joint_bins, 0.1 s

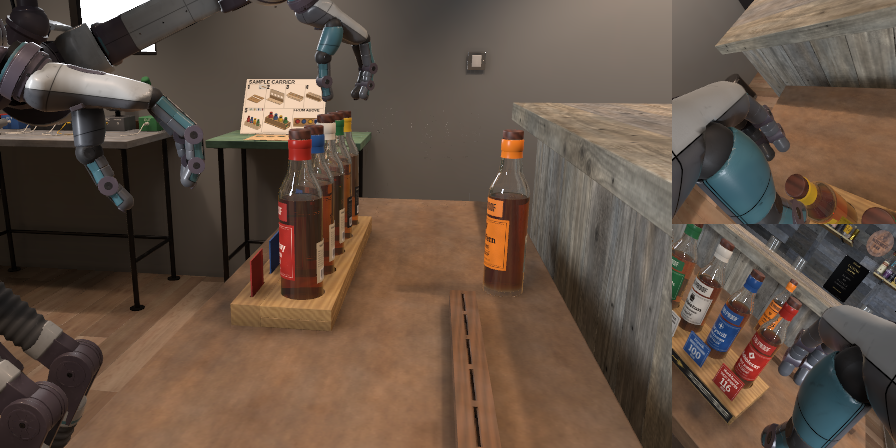R joints 111 114 -75 128 96 -33 0, 539 -520 197, 33 8 -94, 91 24 34, 60, tips 21 18 153, 30 98 155, 6 98 155. L joints 149 15 -101 92 81 -100 111, 771 -60 289, 1 -1 -100, -78 -63 -1, 60, tips 21 -18 153, 30 -98 155, 6 -98 154. Torso joints 356. Camera 765 -1247 335, -1 97 -25, 100 1 0

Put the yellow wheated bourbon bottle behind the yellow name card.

128 128 128 128 128 128 128 129 128 128 128 128 128 128 128 128 128 130 134 130 135 128 131 120 133 128 128 128 128 128 128 128 128 128 128
